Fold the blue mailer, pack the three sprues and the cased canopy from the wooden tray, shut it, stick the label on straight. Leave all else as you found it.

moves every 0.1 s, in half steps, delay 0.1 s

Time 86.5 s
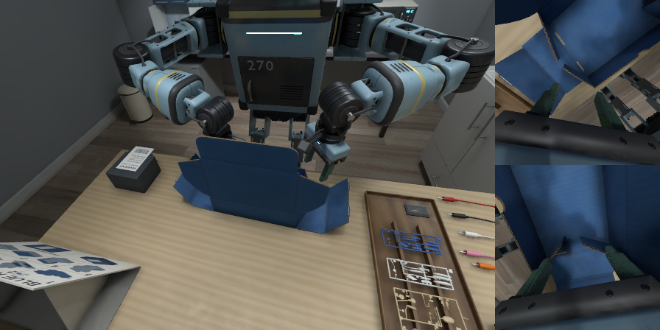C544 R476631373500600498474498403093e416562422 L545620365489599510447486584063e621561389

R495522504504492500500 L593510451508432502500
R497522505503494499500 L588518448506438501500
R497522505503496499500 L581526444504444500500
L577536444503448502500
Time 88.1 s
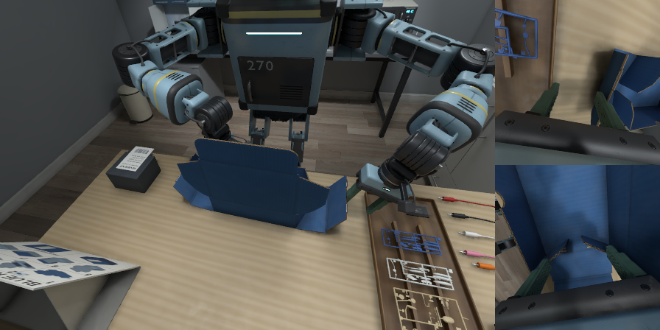C544 R476631373500600499478499402097e416562422 L563638349463592511411462526062e635571398

L442496518504500509500e486502489
Re503504499 L443506517501500503500e477500484
L445518513
L459532510
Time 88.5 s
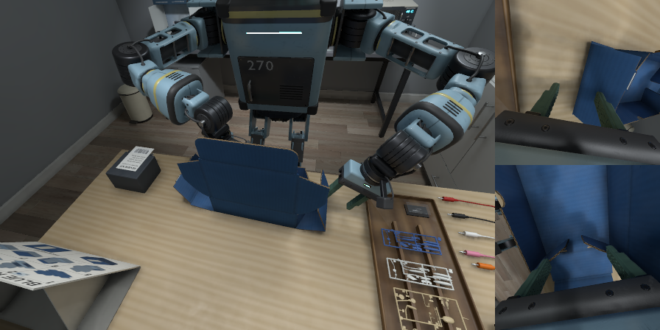C544 R476631374500600499478499402097e416561422 L551639353460591511413458525062e630572395

L471540506
L476536504
L474526505499500497500
L474514505
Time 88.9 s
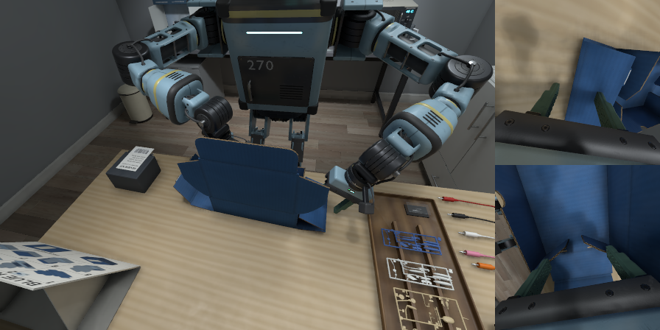C544 R476631373500600499478499402097e416561422 L546645354460591511413458525062e626575393

L474504505
L479492504504502509500
L486480501507500523500
L491468499507500527500
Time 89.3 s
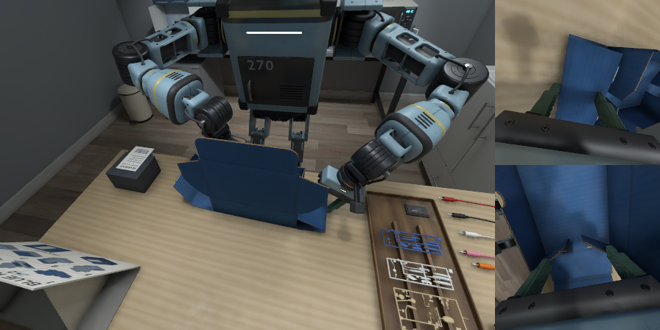C544 R476631373500600499478499402097e416561422 L542643355454588514416452524063e626577393

L488460500508500526500
L476458504507500523500
L466462510505500519500e503496499
L452466513504500512500
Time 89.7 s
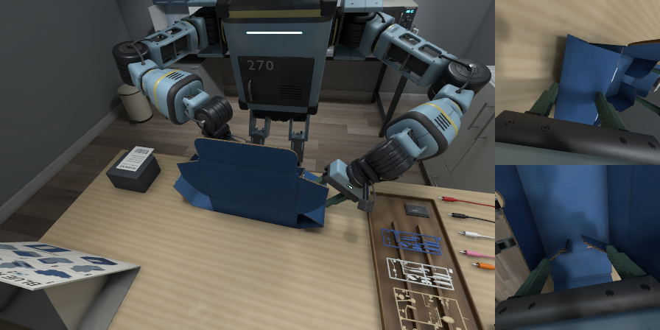C544 R476631373500600499478499402097e416561422 L538635356440578517425437522063e629577395

L445476513
L442484514498500492500
L447496514493500484500
L464500509496500488500
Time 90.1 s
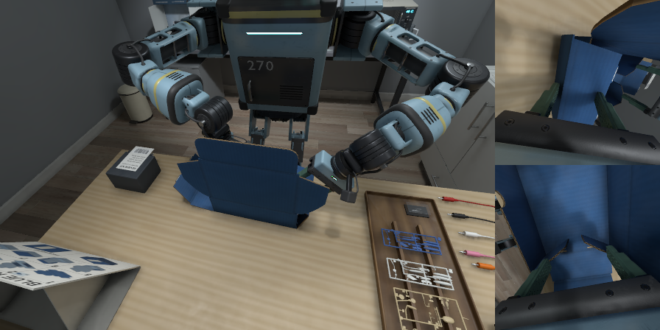C544 R476631373500600499478499402097e416561422 L527631360443581516423441523063e622575391

hold
hold
hold
hold
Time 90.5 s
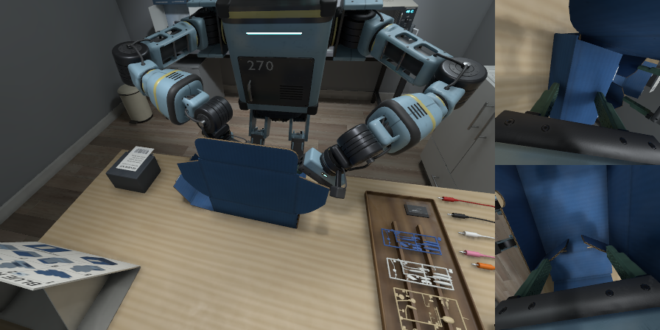C544 R476631373500600499478499402097e416562422 L526631360445582516421443523063e621574390

R497524505502500501493 L491510499488500481500
L487518499476500462500
L486520496468498457500e448456470
L491524492463496461500
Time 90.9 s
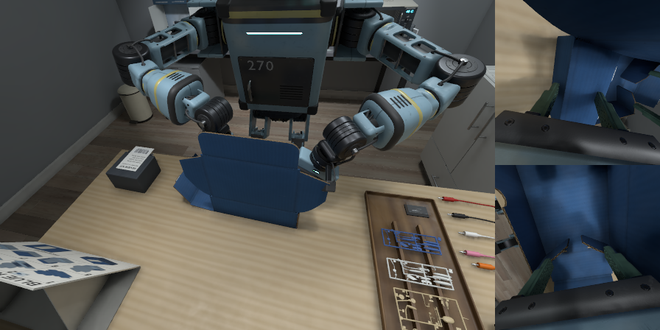C544 R476632374500600499478499402089e416562422 L524634360464593502411465529063e614568386

L493526489460494466500
L494528487458492470500
L495528485460492478500
L496528484467492485500
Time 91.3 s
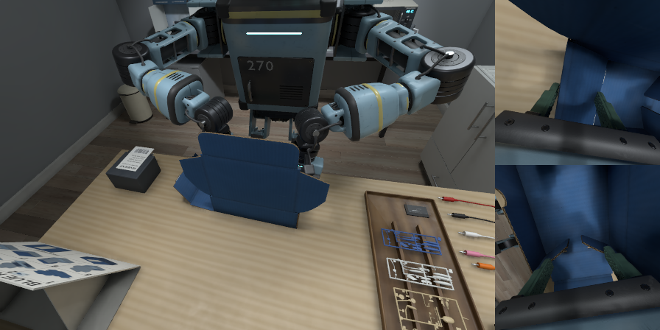C544 R476632374500600499478499402089e416562422 L523639358486595472405494530063e604565382

L497520489481494493500
hold
hold
hold
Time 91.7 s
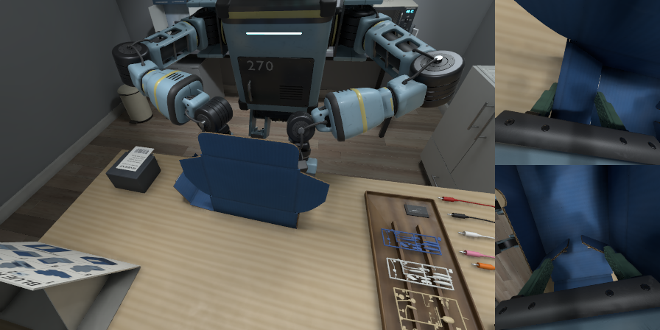C544 R476632374500600499478499402089e416562422 L523641357489593464404500528063e602567382

L504504493492502502468
L507506488484500504500
L510508487486500503500e510500503
L505510491
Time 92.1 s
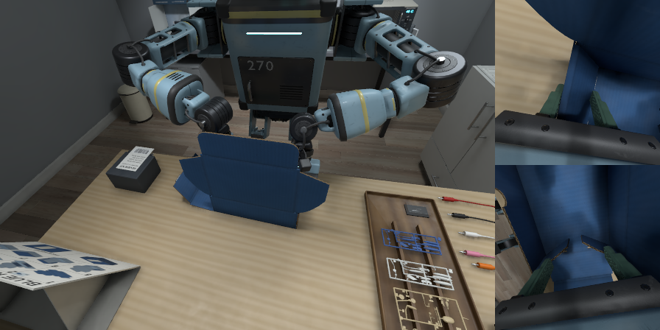C544 R476631374500600499478499402090e416562422 L526641355488589456404500528033e604567383

L500516493499500497500
L501520491500500493500
L500520493498500492500
L499520495
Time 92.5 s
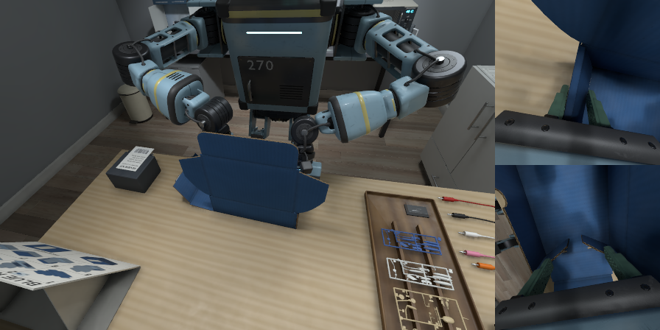C544 R476632374500600499478499402090e416562422 L526644354490589455404504528032e603567382

L499516497499500497500
hold
hold
hold
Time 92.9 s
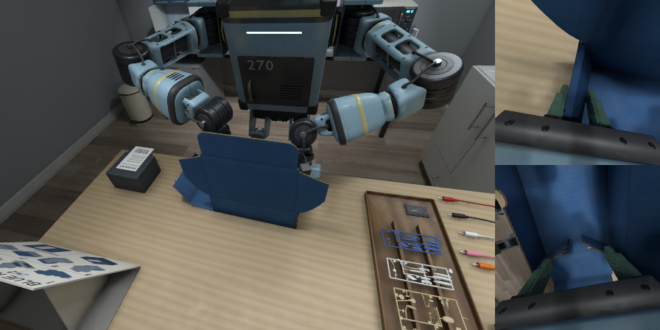C544 R476632374500600499478499402089e416562422 L526645353490589455404504528032e603568382

L503508499503498502490
L505508499505498508490
L509506496504500512490
L511504497504500512490
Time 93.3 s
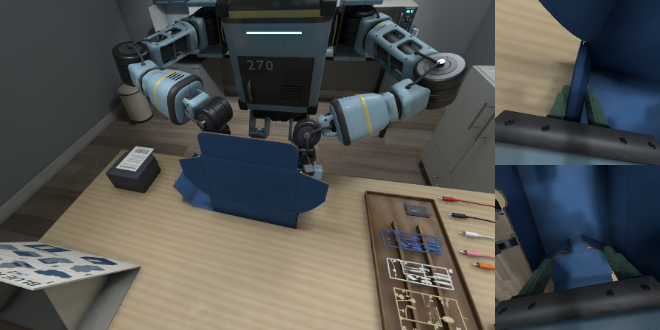C544 R475632374500600499478499402089e416562422 L526645353484589457404496528027e607569383

L514502497504498509490
L514502497503498507490
L512502496500500496490
L510502495497500486491
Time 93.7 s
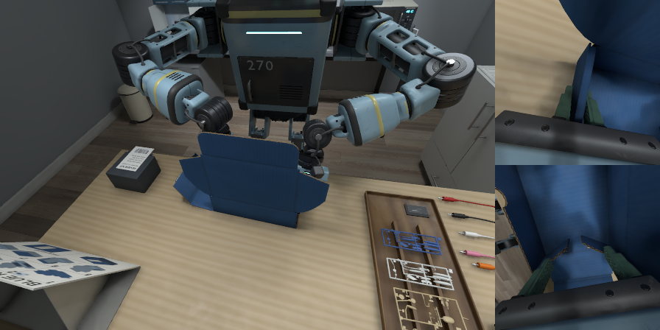C544 R476632374500600499478499402089e416562422 L527645353479589459405491528017e611570385

L510502495496500484491
L509502494497500486492
L508502495498498492494
L505502496499498495494
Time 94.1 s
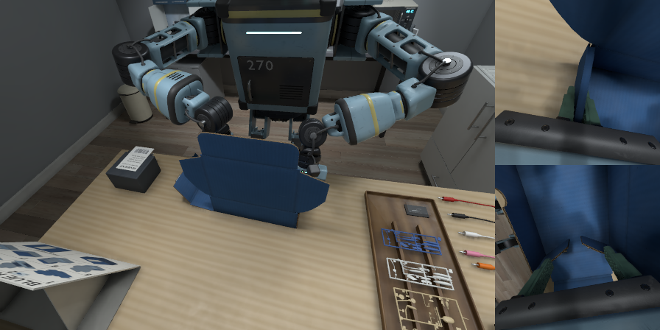C544 R476632374500600499478499402089e416562422 L528644353486589457404498528010e608569384

L505502496499500497495
L505502496499500497495
L505504496499500497497
L502510497
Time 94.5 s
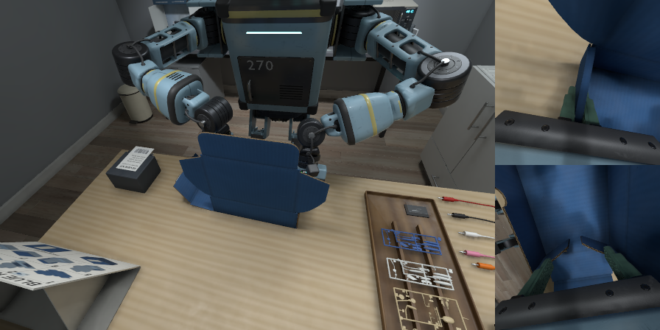C544 R476632374500600499478499402089e416562422 L529644353487589456404500528009e607569384

L499518497e494504499
L498528499e492510498
L498536499e494516499
L498544499502500501506e493522500
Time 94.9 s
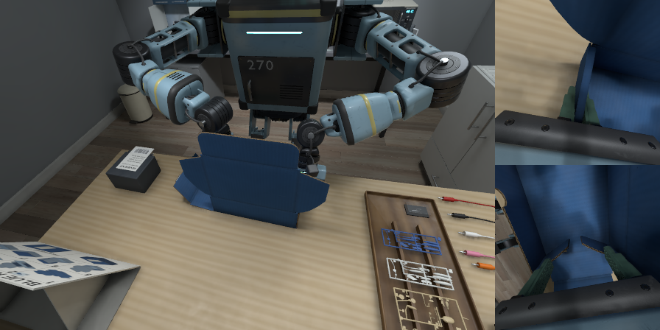C544 R476632374500600499478499402089e416562422 L528645353488589455404501528009e606569383

L498548499
L499544497
L499544497
L498544496
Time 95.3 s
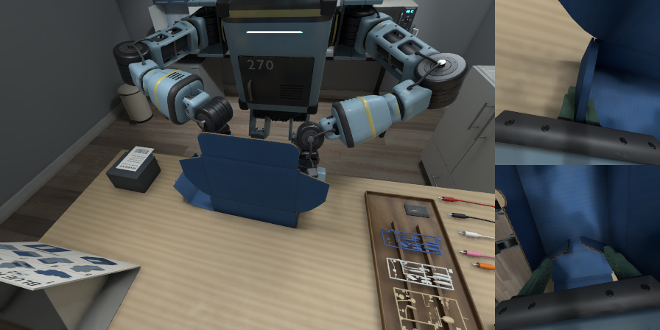C544 R475632374500600499478499402089e417562422 L528647353488590458404500527010e606569383

L498542496
L498532496
L498524496
L498522496
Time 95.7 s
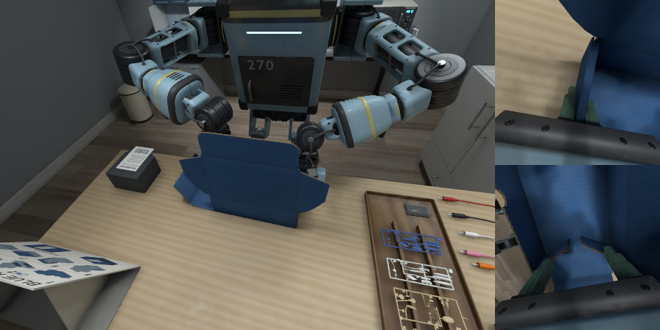C544 R475632374500600499478499402089e416562422 L529647353488590458404500527010e606570383

hold
hold
R490500505503502499500
R480478509503508499500
R467454515501522498500
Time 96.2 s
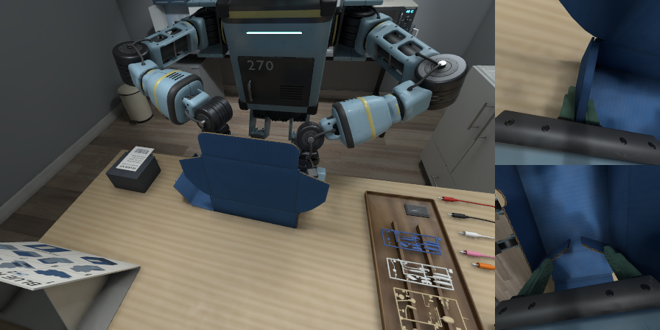C544 R474631375500600500477500403090e414561423 L529647353488590458404500527010e606570383

R458444523502536497500
R448460527504556493500e449476541
R445480525506572490500e448488548
R443492524509578489500e448498550
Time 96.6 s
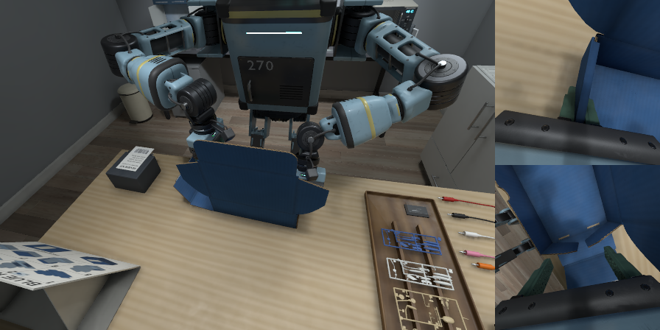C544 R465621380504600501446503416090e404556432 L529647353488590458404500528009e606569383

R442494523509580489500e448500555
R437500523506578490500
R430504518506578490500
R422514513508576491500
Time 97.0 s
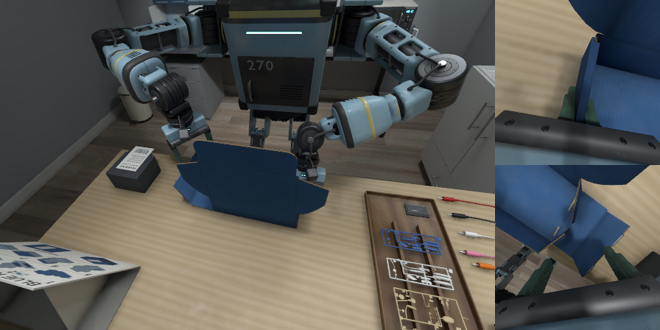C544 R452619386513599500409512461090e392557445 L528647353488590458404500528009e606570383

R415524509508576491500
R407532507505574491500e465510565
R409532503504566493500
R442520500503540495500
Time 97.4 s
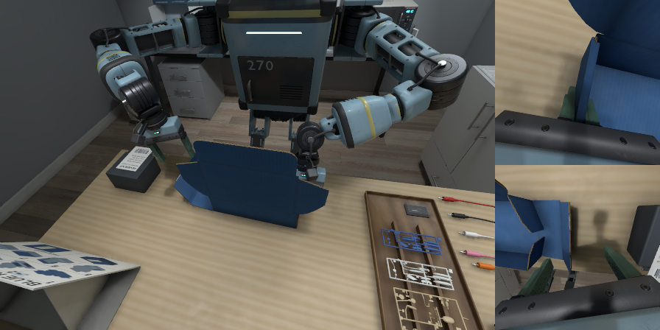C544 R432624388519598496403519516090e385559459 L528647353488590458404500528009e606569383

R479512499
L498522496
hold
hold
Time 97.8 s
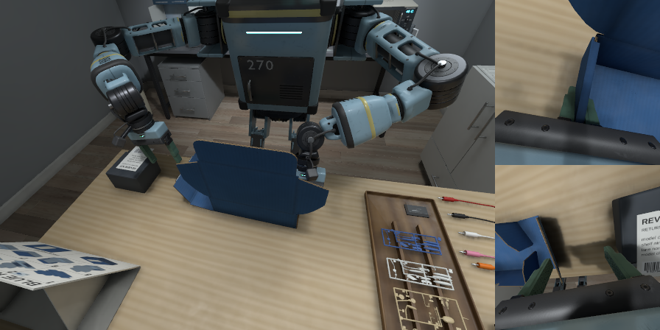C544 R428626389520598494406521528090e384560460 L528647353488590458404500528009e606569383

hold
R498508496500500500472
R495514497
R495524497
R497530498
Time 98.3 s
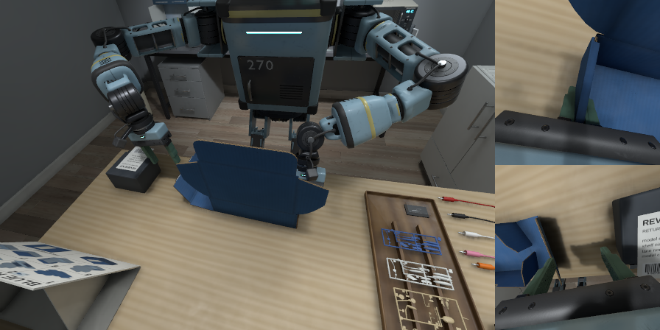C544 R427627389520598494406521528064e384561460 L528647353488590458404500528009e606569383

R501540498
R507546497
R521538492497500489500
R537524485495500478500
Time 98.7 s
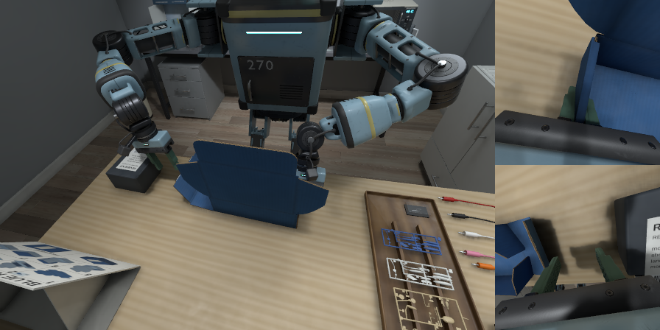C544 R428636388521598494406521527062e385565459 L528647353488590458404500528009e606569383

R551508482492500474500
R559498480492500474500e504512493
R561494481495500481500e509504482
R558500482498500492500e512504472
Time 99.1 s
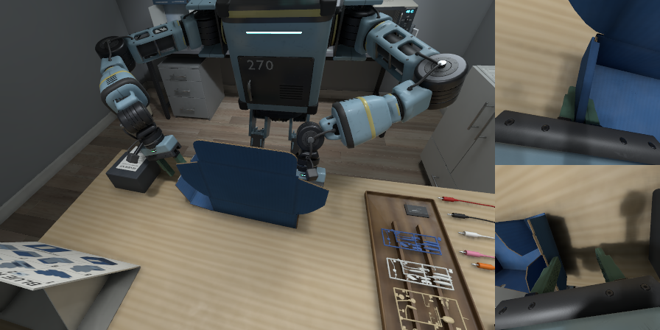C544 R439637385538592489412540526062e386567457 L528647353488590458404500528009e606569383

R556510480e518508467
R552522480e522512464
R536532482e518514471
R525542490e516518477
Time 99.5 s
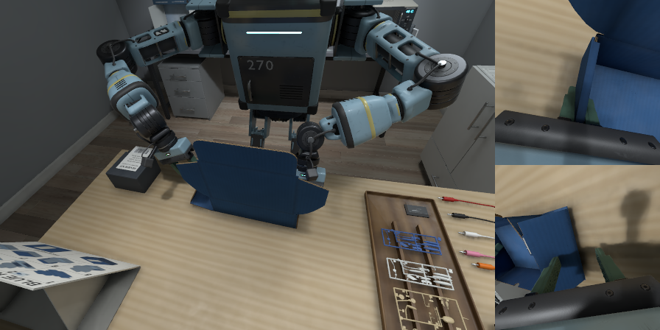C544 R451639381540591488413542525062e390570450 L528647353488590458404500528009e606569383

R521536489e514516481
R525524490501500503500
R524516491
R524504491500500500500
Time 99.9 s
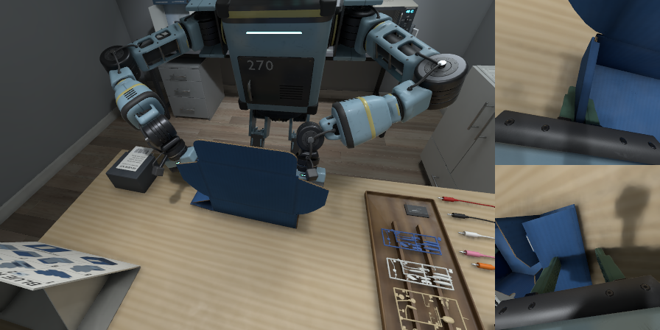C544 R456645380539591489412541526061e393572446 L528647353488590458404500528009e606570383

R518490494497500489500
R513476494495500478500
R508466495492500474500
R513460494492500474500
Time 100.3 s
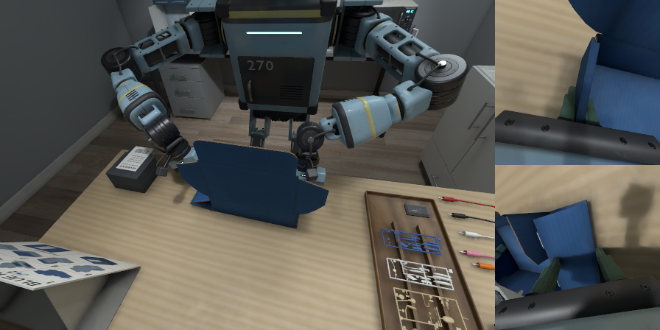C544 R459642379548587486417550525062e391574449 L528647353488590458404500528009e606570383

R525460490494500475500
R536462487495500481500
R547468484497500489500e509494482
R553474483e516488470
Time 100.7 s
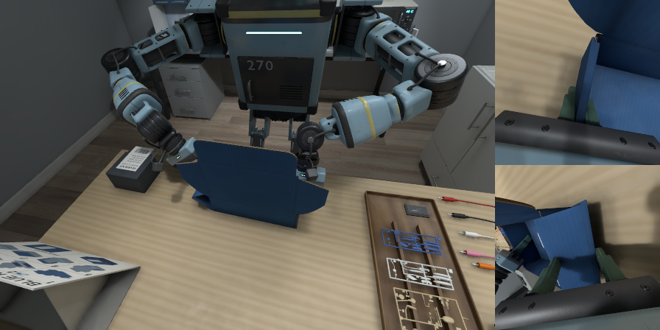C544 R464633378560578482425563522062e391574449 L528647353488590458404500528010e606570383

R553486483502500508500
R549494485504500516500
R531500491
R510502495502500504500
